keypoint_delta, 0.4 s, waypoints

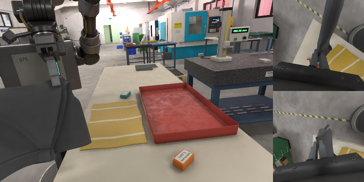R -443 123 356, 14 94 -31, -38 34 86, 6. L -242 125 448, 14 94 -31, -39 34 86, 7. Base. Camera 444, -2 35 94, 100 7 0

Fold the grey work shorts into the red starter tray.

R501499501498502504501498496 L500498502503499497500502505 B511501595
